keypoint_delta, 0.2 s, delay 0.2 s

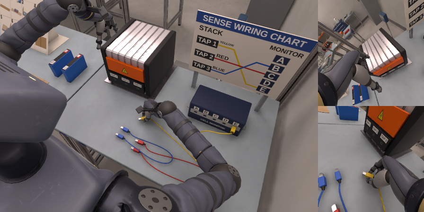R -64 817 539, -33 94 -8, -22 0 98, 2, tips 15 34 124, 16 59 126, 6 44 68, -9 40 60, -21 40 55. L -198 493 700, 0 100 0, -46 0 -89, 72, tips 15 12 123, 16 -105 124, 6 -44 75, -10 -40 66, -22 -39 60. Base. Camera 1692, 0 80 60, 100 -1 0

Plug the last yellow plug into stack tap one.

R482499503529500470513500451t500502499i500498499m500500501r499501501l500500500 L500500500501500504497500496t500500500i500500500m501501500r500500500l501500500 B500500500
